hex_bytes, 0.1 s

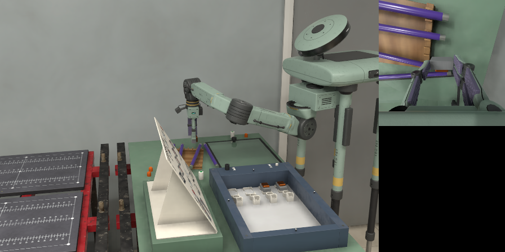R 2 779 2198, 0 100 0, -9 0 100, 51. Base. Camera 1675, -1 32 95, 100 2 0

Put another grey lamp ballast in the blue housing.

8148247FE8008017ABA68800800800
